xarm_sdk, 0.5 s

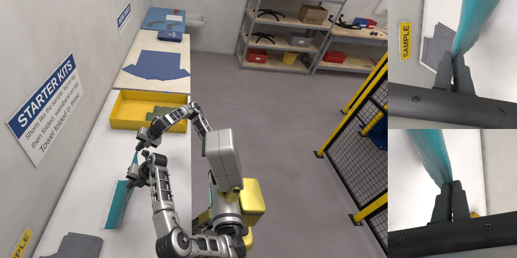R 465 -218 1182, 56 -1 -83, 83 -1 56, 4. L 467 -5 1183, 56 -1 -83, -83 0 -56, 6. Base. Camera 295 496 2010, -9 -72 -68, -99 3 11
right.set_servo_cartesian([464.6, -218.2, 1181.6, 145.6, 0.3, 89.4])
right.set_gripper_position(30)
left.set_servo_cartesian([466.7, -5.2, 1182.8, -145.9, -0.3, -90.6])
left.set_gripper_position(43)
base.move(0.0, 0.0, 0.0)

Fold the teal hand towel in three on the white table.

right.set_servo_cartesian([405.5, -217.0, 1145.3, 156.6, 0.3, 89.4])
right.set_gripper_position(4)
left.set_servo_cartesian([407.4, -4.1, 1146.3, -156.9, -0.2, -90.3])
left.set_gripper_position(56)
base.move(-0.2, 0.0, 0.0)
